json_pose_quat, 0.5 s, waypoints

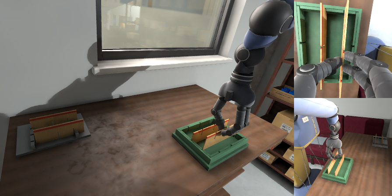R 475 -248 108, -6 -1 -100, -100 2 6, 0, tips 0 -12 176, 15 10 178, -15 9 178. Camera 264 282 447, 70 -54 -46, -56 -82 11
{"arm": {"position": [0.475, -0.248, 0.108], "rotation": [0.026, 0.699, -0.715, -0.017], "gripper": 0.000, "thumb": [0.000, -0.012, 0.176], "index": [0.015, 0.010, 0.178], "middle": [-0.015, 0.009, 0.178]}}

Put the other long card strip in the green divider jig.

{"arm": {"position": [0.475, -0.248, 0.104], "thumb": [0.000, -0.005, 0.173], "index": [0.015, 0.004, 0.176], "middle": [-0.015, 0.004, 0.176]}}
